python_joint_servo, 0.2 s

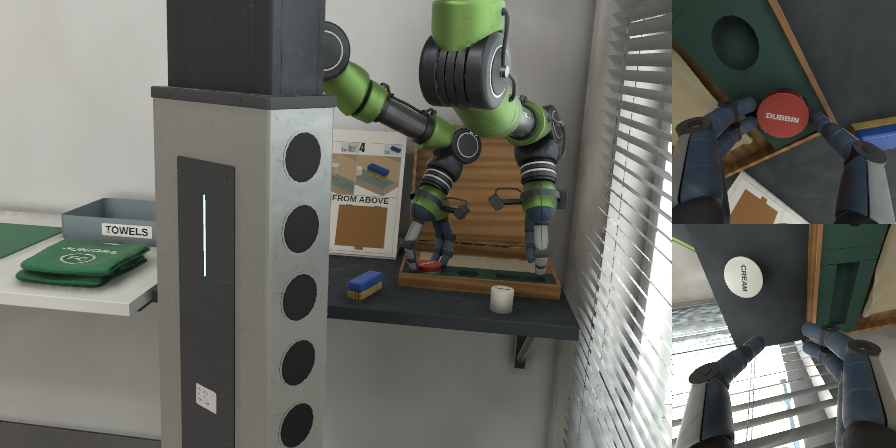R joints -10 -5 84 -16 -105 -22, 402 -202 88, 21 1 -98, 82 54 18, 40, tips 0 -30 145, 12 28 146, -12 28 147. L joints -29 14 52 15 -103 22, 381 24 41, 0 0 -100, -100 8 0, 58, tips 0 38 145, 12 -38 146, -12 -37 146. Torso joints 833. Base. Camera -748 -755 429, 72 65 -23, 68 -74 3
right.servo_j([-0.166, -0.080, 1.470, -0.287, -1.833, -0.378])
right.gripper.move(0.040)
right.move_thumb(0.000, -0.030, 0.145)
right.move_index(0.012, 0.028, 0.146)
right.move_middle(-0.012, 0.028, 0.147)
left.servo_j([-0.499, 0.240, 0.905, 0.270, -1.792, 0.387])
left.gripper.move(0.058)
left.move_thumb(0.000, 0.038, 0.145)
left.move_index(0.012, -0.038, 0.146)
left.move_middle(-0.012, -0.037, 0.146)
torso.move(0.833)
base.move(0.000, 0.000, 0.000)

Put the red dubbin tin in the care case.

right.servo_j([-0.200, -0.088, 1.473, -0.313, -1.856, -0.422])
right.gripper.move(0.052)
right.move_thumb(0.000, -0.037, 0.145)
right.move_index(0.012, 0.035, 0.146)
right.move_middle(-0.012, 0.035, 0.147)
left.servo_j([-0.502, 0.210, 0.985, 0.269, -1.829, 0.403])
left.gripper.move(0.060)
left.move_thumb(0.000, 0.037, 0.145)
left.move_index(0.012, -0.039, 0.147)
left.move_middle(-0.012, -0.038, 0.147)
